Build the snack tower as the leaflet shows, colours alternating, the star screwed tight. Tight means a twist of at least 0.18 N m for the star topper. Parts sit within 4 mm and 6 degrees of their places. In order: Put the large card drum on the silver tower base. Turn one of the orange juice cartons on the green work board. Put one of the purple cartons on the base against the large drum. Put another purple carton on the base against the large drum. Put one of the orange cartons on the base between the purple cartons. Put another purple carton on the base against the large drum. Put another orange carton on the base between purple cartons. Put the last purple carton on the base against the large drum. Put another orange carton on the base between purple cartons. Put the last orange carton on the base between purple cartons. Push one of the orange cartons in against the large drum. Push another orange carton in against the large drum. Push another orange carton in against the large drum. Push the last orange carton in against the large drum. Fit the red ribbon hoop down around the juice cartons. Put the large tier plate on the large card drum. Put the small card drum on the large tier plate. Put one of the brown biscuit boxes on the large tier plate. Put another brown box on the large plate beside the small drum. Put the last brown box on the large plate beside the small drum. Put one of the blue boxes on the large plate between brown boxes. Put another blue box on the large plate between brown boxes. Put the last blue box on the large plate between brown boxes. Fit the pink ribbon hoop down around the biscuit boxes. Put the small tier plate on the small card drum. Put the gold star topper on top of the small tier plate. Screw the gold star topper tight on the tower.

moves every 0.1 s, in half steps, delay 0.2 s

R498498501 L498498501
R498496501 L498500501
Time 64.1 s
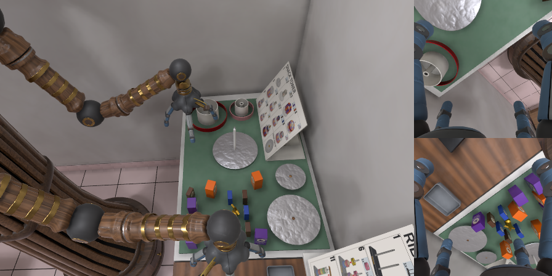C553 R494736306500600500490500600196t500390679i609500679m500609679r391500679e393690321 L460736452500600500510500400195t500610679i610500679m500390679r390500679e362700439

R498490501e506488500 Le503490500
R496480501e506480500 Le500482500
R496474501e506472500 Le497476500
R496470501e506466500 Le496472501
R498464501e507460499 Le494468502
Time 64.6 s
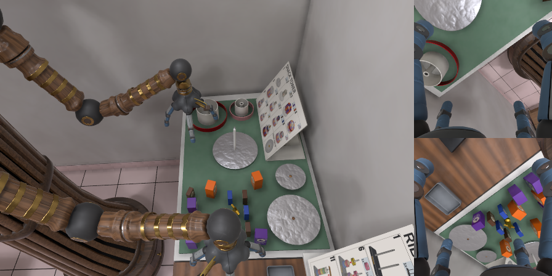C553 R494733306500600500490500600196t500390679i609500679m500609679r391500679e393687322 L460736452500600500510500400195t500610679i610500679m500390679r390500679e362697439

R498462501e507458499 Le494464502
R498460501e506458500 Le496464501
R498460501e506458500 Le496464501
R497462500e506460500 Le496464501
R496466501e506464500 Le497468500
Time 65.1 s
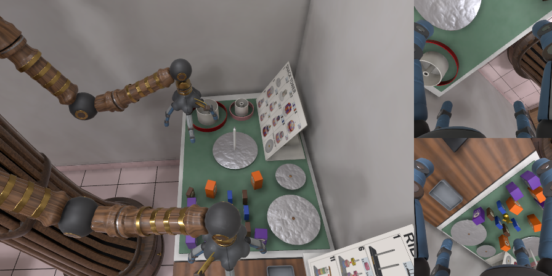C553 R494723306500600500490500600196t500390679i609500679m500609679r391500679e393677322 L460736453500600500510500400195t500610679i610500679m500390679r390500679e359688440

R497472503e506470500 L497498500e500474500
R498480501e507476499 Le501480502
R498486501e507484499 L498496501
hold
L496498501
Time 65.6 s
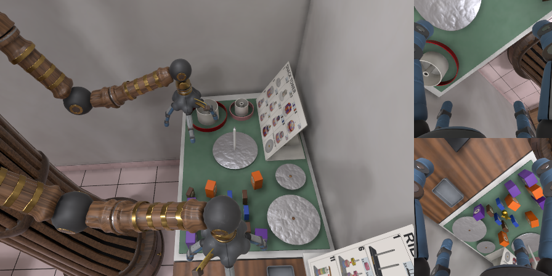C553 R494716306500600500490500600196t500390679i609500679m500609679r391500679e393670321 L460736452500600500510500400195t500610679i610500679m500390679r390500679e358682440

hold
hold
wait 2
R497498500 L497498500 B501501500
L493498498
L492500499 B503502499
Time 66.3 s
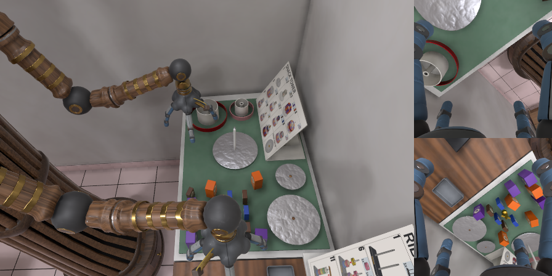C553 R494716306500600500490500600196t500390679i609500679m500609679r391500679e394670322 L460736452500600500510500400195t500610679i610500679m500390679r390500679e357682440

L490500498 B504503498
L490498495 B504504498
L489498496 B504504499
L486498496500498500500 B505505499
L482498495 B506505498
